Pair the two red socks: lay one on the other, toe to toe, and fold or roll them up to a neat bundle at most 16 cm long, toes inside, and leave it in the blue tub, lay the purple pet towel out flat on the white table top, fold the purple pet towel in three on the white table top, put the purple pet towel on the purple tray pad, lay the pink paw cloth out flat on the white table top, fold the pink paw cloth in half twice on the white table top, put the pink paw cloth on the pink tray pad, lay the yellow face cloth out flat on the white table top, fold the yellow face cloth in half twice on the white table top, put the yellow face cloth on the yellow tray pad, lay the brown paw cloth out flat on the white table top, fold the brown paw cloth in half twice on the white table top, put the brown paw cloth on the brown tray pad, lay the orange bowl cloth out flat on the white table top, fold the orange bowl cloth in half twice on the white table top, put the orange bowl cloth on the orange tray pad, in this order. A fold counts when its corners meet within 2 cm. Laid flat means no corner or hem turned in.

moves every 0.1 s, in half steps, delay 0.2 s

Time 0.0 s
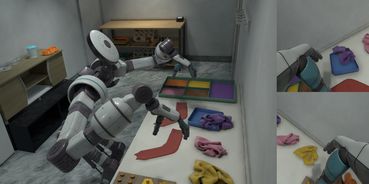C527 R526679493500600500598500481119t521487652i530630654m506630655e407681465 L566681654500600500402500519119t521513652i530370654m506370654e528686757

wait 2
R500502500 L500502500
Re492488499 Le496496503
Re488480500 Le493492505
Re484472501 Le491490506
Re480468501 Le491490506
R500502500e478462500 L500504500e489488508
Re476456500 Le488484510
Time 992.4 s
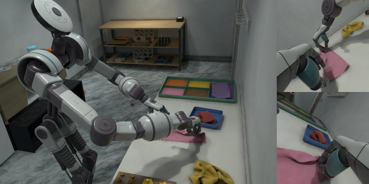C527 R571743575517597517568475569003t522547652i530570654m506572654e446676498 L520734605522597492409523535037t521470653i530414655m506414655e439701726

Rt499494502i500504502m500501501 L497498515501500504500
hold
R502500498
hold
hold
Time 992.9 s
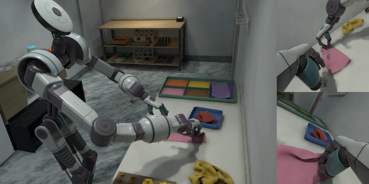C527 R571746575517597517568475569005t521545653i530571655m506571654e446677499 L519734610519598493409520535037t521470653i530414655m506414655e439699729

hold
R500504500
R500510500
hold
R502502502t501498500i500501500m500502500
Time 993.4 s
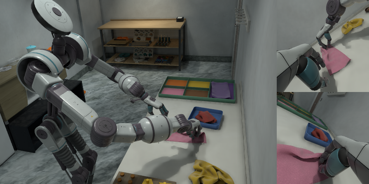C527 R571748575517597517568475569006t521545653i530571655m506571654e446678500 L519734610519598493409520535037t521470653i530414655m506414655e439699729

R505498505497500505500t501496500i500504500m500504500
R507500507491500508500t500499500i500501500m500501500
R510498508491500508500t500496500i500504500m500504500
R507500507493500507500t500499500i500502500m500502500
R507500507495500507500t500495500i500505500m500505500
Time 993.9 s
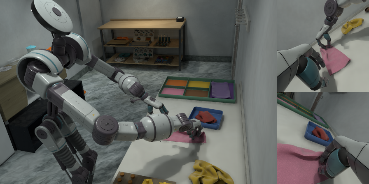C527 R573748576513598514569481570011t521542653i530573655m506574654e450675502 L519734609519598493409520535037t521470653i530414655m506414655e439699729

R508496509495500505500t500499500i500501500m500501500
R507498507t500496500i500504500m500504500
R507500507496500503500t500499500i500501500m500501500
R507500507496500503500t500495500i500505500m500504500
R508498509t500498500i500501500m500501500
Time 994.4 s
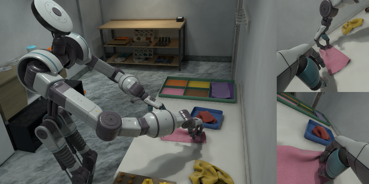C527 R574748578509599510570487570020t521538653i530578655m506579654e453673506 L519734609519598493409520535037t521470653i530414655m506414655e439699729

R507500507498500502500t500495500i500504500m500504500
R507500507498500502500t500499500i500501500m500501500
R507498507t500496500i500505500m500505500
R505502507498500500500t500499500i500501500m500501500
R507500507498500500500t500496500i500504500m500504500
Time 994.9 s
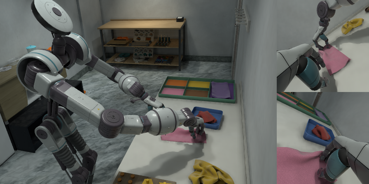C527 R576748580507599508570489570028t521534653i530582655m506582654e456672510 L519734609519598493409520535037t521470653i530414655m506414655e439699729

R507498507498500502500t501499500i500501500m500501500
R507500507t501495500i500505500m500504500
R507502507498500500500t500499500i500501500m500501500e510490510
R507500507498500500500t500496500i500504500m500504500
R507496507t500499500i500501500m500501500
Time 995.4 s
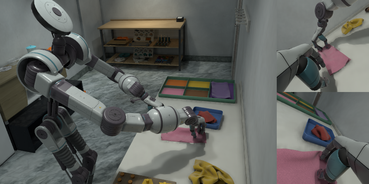C527 R578748581506600507570491571037t521529653i530587655m506587654e458671513 L519734609519598493409520535037t521470653i530414655m506414655e439699729

R505500507t500495500i500504500m500505500
R505500505t500493500i500507500m500507500
R505500503t500490500i500510500m500510500
Rt500489500i500511500m500511500
Rt500488500i500511500m500511500
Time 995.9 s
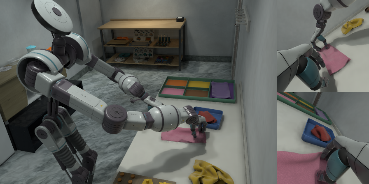C527 R580747583506600506570491571052t521522653i530594655m506595654e459670516 L519734609519598493409520535037t521470653i530414655m506414655e439699729

Rt500488500i500511500m500511500
Rt500488500i500511500m500511500
Rt500489500i500510500m500510500
Ri500507500
hold
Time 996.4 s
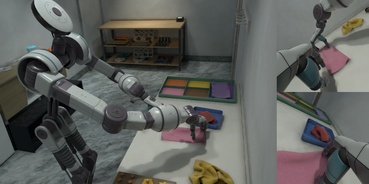C527 R580748583506600506570491571087t521504653i530612655m505612654e459670516 L519734609519598493409520535037t521470653i530414655m506414655e439699729

hold
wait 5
R500494500t500501500m500499500 L502500498500506502500t500501500
R500490500502500498500t500504500i500498500 L503500495502512502500t500502500i500499500m500499500
R500484498504500497500t501514501i500492501m500495500 L507498495503520504500m500498500
R497482496504500497500t500503500i500498500m500497500 L508500490503526508500
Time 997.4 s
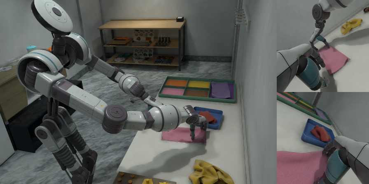C527 R580746583507600507570490571093t521501653i530615655m505614654e459670515 L519734609518598493410519539037t521471653i530413655m506413655e440698729

R497478492505500495500t500503500i500497500m500495500 L512498488503530508500t500502500i500498500m500498500e535460512
R496478490507500493500t500501499i500499499m500495500 L512500486503534508500t500501500
R493482485507498495500i500497500m500495500 L510500486503534506500t500502500i500497500m500498500
R492480479509494492500t500504500i500496500m500495500 L510500486501534506500t500501500i500499500m500499500
R487482472509494492500t500505500i500495500m500495500 L512502486501534504500t500503500i500497500m500497500
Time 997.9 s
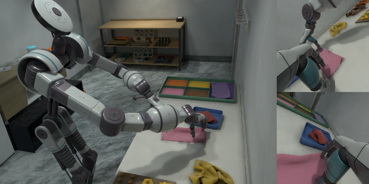C527 R579741581511599511569484570078t522510653i530609655m505607654e456670509 L521735606511599493423513563042t521473653i530411655m506411655e448689731

R481486463509494492500t500505500i500495500m500495500 L511502484503534504500t500501500i500499500m500499500
R480486457509494492500t500504500i500496500m500495500 L511502482503534504500t501503500i500497500m500497500
R479486451511494492500t500504500i500495500m500495500 L511502480503534504500t501501500i500499500m500499500
R478488453511494494500t500504500i500495500m500495500e464514460 L511504482503536504500t500503500i500497500m500497500
R480488453509494494500t500504500i500495500m500495500 L511504482501536504500t500501500i500499500m500499500
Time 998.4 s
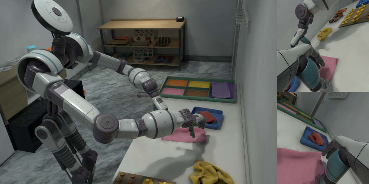C527 R575737572518596520564473572065t522515653i530602655m506600655e448674498 L524735602506600493446509584048t521476653i530408655m506407655e456682729

R480490457509494492500t500504500i500495500m500495500 L511506484501534504500t500504500i500497500m500497500
R481496459509494492500t500504500i500495500m500495500 L509508484503532504500t500501500i500499500m500499500
R482496465507494495500t500504500i500495500 L509506482504534501500t500503500i500497500m500497500
R484494464506496497500t500504500i500495500m500497500 L511506484504534501500t500501500i500499500m500499500
R484496466506496497500t500504500 L509508484504534501500t500503500i500497500m500497500
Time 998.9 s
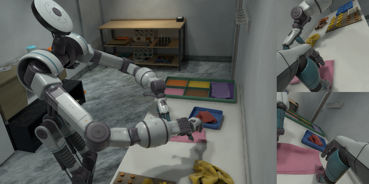C527 R570734561523593528558464573052t522521653i530594655m506592655e439679491 L526737597502600495475505597053t521479653i530405655m506405655e464678723

R482498467506496497500t500506499i500495499m500497499 L507512484504534501500t500501500i500499500m500499500e528494463
R482496469506496497500t501515498i500489498m500494499 L509512484504534501500t500503500i500497500m500498500
R484496468506496497500t500501500i500498500m500498500 L509512484504534501500t500501500i500499500
R485498472506496497500t500499500i500500501e483502487 L505516485504532501500t500503500i500498500m500498500
R485498472504496497500t499495501i500504501 L506514487504528499500t500501500m500499500
